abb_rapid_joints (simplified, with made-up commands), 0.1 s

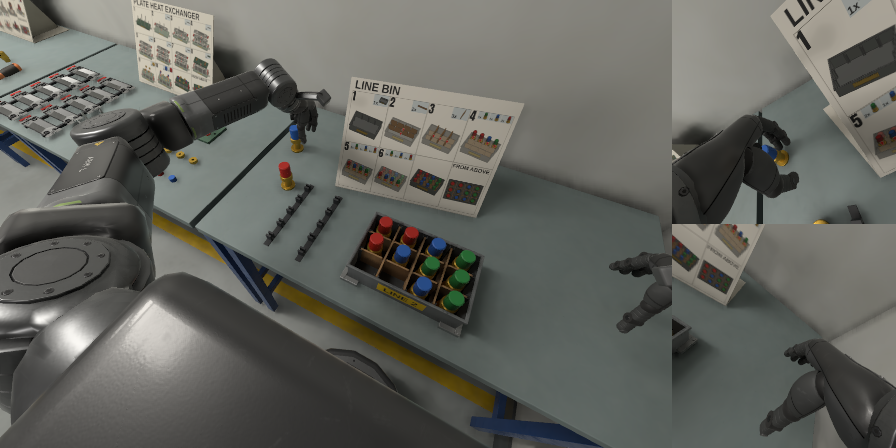R joints 63 79 -72 123 -127 60 -128, 425 -331 1026, 0 0 -100, 100 1 0, 96, tips 15 -12 123, 21 106 124, 4 106 125, -13 107 122, -28 104 102. L joints 64 56 -67 76 55 -56 37, 592 413 982, 0 -1 -100, -98 -20 0, 41, tips 15 -19 124, 24 -75 125, 7 -75 125, -10 -40 66, -21 -39 60. Torso joints 397. Base. Head 28 56. Camera 54 33 1476, 49 26 -83, 47 -88 0
T_ROB_R: MoveAbsJ [63.3,78.5,-71.9,122.5,-126.8,60.2,-128.4], v10, fine, tool0;
T_ROB_R: g_MoveTo 96.0;
T_ROB_R: Set_thumb [15.0,-12.0,123.1];
T_ROB_R: Set_index [21.1,105.7,124.2];
T_ROB_R: Set_middle [4.0,106.2,125.3];
T_ROB_R: Set_ring [-12.5,106.7,121.6];
T_ROB_R: Set_little [-28.2,104.4,102.2];
T_ROB_L: MoveAbsJ [63.8,55.7,-67.2,76.4,55.2,-55.9,36.9], v10, fine, tool0;
T_ROB_L: g_MoveTo 41.4;
T_ROB_L: Set_thumb [14.6,-18.6,124.2];
T_ROB_L: Set_index [24.0,-74.9,125.3];
T_ROB_L: Set_middle [6.7,-75.0,124.8];
T_ROB_L: Set_ring [-10.0,-40.3,66.0];
T_ROB_L: Set_little [-21.5,-39.3,59.8];
Set_torso [396.6];
Set_base [0.0,0.0,0.0];
Set_head [28.0,55.9];

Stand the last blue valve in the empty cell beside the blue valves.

T_ROB_L: MoveAbsJ [66.1,50.3,-66.3,62.0,52.4,-56.2,38.1], v600, fine, tool0;
T_ROB_L: Set_thumb [14.7,-17.8,124.2];
T_ROB_L: Set_index [24.1,-75.0,125.3];
T_ROB_L: Set_ring [-10.1,-40.3,65.8];
T_ROB_L: Set_little [-21.1,-39.4,59.4];
Set_base [0.1,0.0,0.0];
